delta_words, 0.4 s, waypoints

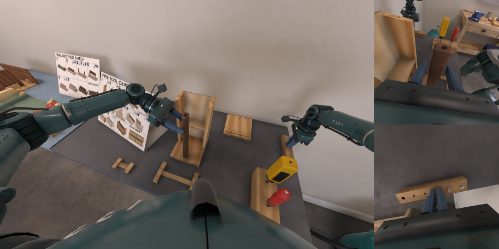R 515 546 393, 0 100 0, 35 0 94, 6. L -15 364 347, 83 47 -32, -36 0 -93, 46. Base. Head 6 46. Camera 592, 0 72 70, 100 0 0

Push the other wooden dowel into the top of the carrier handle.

R right 0 tipaway 0 close 6 L right 3 up 53 tipaway 0 B500500500 E496499
